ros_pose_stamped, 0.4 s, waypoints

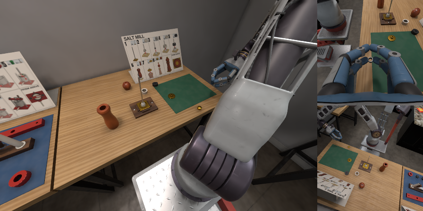R 560 -327 145, 0 82 -58, 100 0 0, 0, tips 18 -7 146, 18 6 146, -18 13 147, -18 -12 147. Camera 299 153 483, 57 -31 -76, -48 -88 0
pose: {position: {x: 0.5596, y: -0.3274, z: 0.1449}, orientation: {x: -0.629, y: -0.627, z: -0.325, w: 0.326}}
gripper: {position: 0.0000}
thumb: {thumb_x: 0.0184, thumb_y: -0.0067, thumb_z: 0.1461}
index: {index_x: 0.0184, index_y: 0.0059, index_z: 0.1460}
middle: {middle_x: -0.0184, middle_y: 0.0132, middle_z: 0.1471}
ring: {ring_x: -0.0184, ring_y: -0.0122, ring_z: 0.1471}

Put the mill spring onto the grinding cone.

pose: {position: {x: 0.6100, y: -0.1906, z: 0.2254}, orientation: {x: -0.628, y: -0.626, z: -0.326, w: 0.327}}
thumb: {thumb_x: 0.0184, thumb_y: -0.0046, thumb_z: 0.1448}
index: {index_x: 0.0184, index_y: 0.0014, index_z: 0.1442}
middle: {middle_x: -0.0184, middle_y: 0.0048, middle_z: 0.1443}
ring: {ring_x: -0.0184, ring_y: -0.0031, ring_z: 0.1437}
